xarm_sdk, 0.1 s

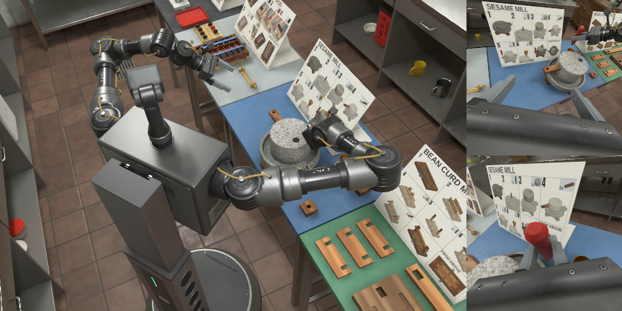R 586 -316 205, 85 6 -53, 7 -100 0, 26. L 546 99 300, 35 -74 -57, -90 -43 0, 110. Base. Camera -490 -655 1370, 51 38 -77, 52 -85 -8
right.set_servo_cartesian([585.7, -315.5, 205.4, 180.0, -57.9, 3.9])
right.set_gripper_position(200)
left.set_servo_cartesian([546.2, 99.4, 299.6, 179.8, -55.0, -64.4])
left.set_gripper_position(850)
base.move(0.0, 0.0, 0.0)

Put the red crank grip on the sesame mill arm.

right.set_servo_cartesian([597.7, -264.2, 222.2, 180.0, -57.9, 9.4])
right.set_gripper_position(0)
left.set_servo_cartesian([546.0, 99.6, 299.7, 179.7, -55.0, -64.4])
